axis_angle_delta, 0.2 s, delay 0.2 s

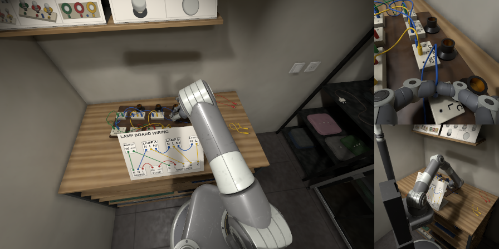R 617 454 75, 9 82 -57, 99 -11 0, 0, tips 0 -13 157, 30 111 167, 0 9 159, -30 110 169. Base. Head 16 55. Camera 7 175 876, 55 16 -82, 27 -96 0

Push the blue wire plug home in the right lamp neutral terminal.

position: -0.1 -0.2 -0.3; rotation: -0.91 0.28 0.29 0.5; thumb: 0.0 -1.1 0.9; index: 0.0 0.3 -0.3; middle: 0.0 0.6 0.7; ring: 0.0 0.6 -0.5
head: -0.1 0.0
